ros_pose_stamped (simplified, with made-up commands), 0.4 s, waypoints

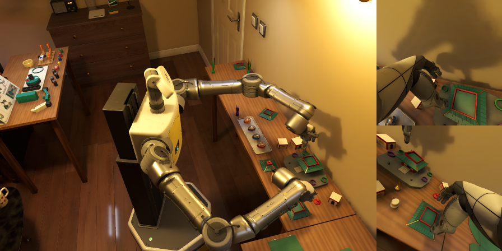R 699 -204 861, 0 0 -100, 92 40 0, 68, tips 12 9 134, 26 93 135, 7 93 136, -11 43 71. L 764 89 905, 17 -8 -98, -45 -89 0, 69, tips 12 -8 134, 26 -93 136, 7 -94 135, -11 -44 71. Base. Camera 424 -972 1995, -17 71 -68, 98 16 -8
right_pose: {position: {x: 0.6987, y: -0.2042, z: 0.8606}, orientation: {x: 0.548, y: 0.837, z: 0.001, w: 0.001}}
right_gripper: {position: 0.0681}
right_thumb: {thumb_x: 0.0117, thumb_y: 0.0085, thumb_z: 0.1340}
right_index: {index_x: 0.0258, index_y: 0.0927, index_z: 0.1354}
right_middle: {middle_x: 0.0072, middle_y: 0.0929, middle_z: 0.1356}
right_ring: {ring_x: -0.0107, ring_y: 0.0434, ring_z: 0.0714}
left_pose: {position: {x: 0.7644, y: 0.0887, z: 0.9050}, orientation: {x: 0.969, y: -0.231, z: 0.090, w: 0.020}}
left_gripper: {position: 0.0690}
left_thumb: {thumb_x: 0.0116, thumb_y: -0.0082, thumb_z: 0.1342}
left_index: {index_x: 0.0258, index_y: -0.0933, index_z: 0.1357}
left_middle: {middle_x: 0.0071, middle_y: -0.0936, middle_z: 0.1354}
left_ring: {ring_x: -0.0108, ring_y: -0.0436, ring_z: 0.0712}
base: {forward: 0.0000, left: 0.0000, turn_left: 0.000}

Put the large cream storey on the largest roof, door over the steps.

right_pose: {position: {x: 0.6988, y: -0.2044, z: 0.8603}, orientation: {x: 0.548, y: 0.836, z: 0.000, w: 0.001}}
right_gripper: {position: 0.0682}
right_thumb: {thumb_x: 0.0115, thumb_y: 0.0082, thumb_z: 0.1340}
right_index: {index_x: 0.0258, index_y: 0.0922, index_z: 0.1353}
right_middle: {middle_x: 0.0071, middle_y: 0.0924, middle_z: 0.1356}
right_ring: {ring_x: -0.0107, ring_y: 0.0434, ring_z: 0.0715}
left_pose: {position: {x: 0.7511, y: 0.1478, z: 0.8915}, orientation: {x: 0.989, y: 0.011, z: 0.144, w: -0.004}}
left_gripper: {position: 0.0697}
left_thumb: {thumb_x: 0.0114, thumb_y: -0.0077, thumb_z: 0.1342}
left_index: {index_x: 0.0257, index_y: -0.0935, index_z: 0.1357}
left_middle: {middle_x: 0.0071, middle_y: -0.0937, middle_z: 0.1354}
left_ring: {ring_x: -0.0108, ring_y: -0.0436, ring_z: 0.0713}
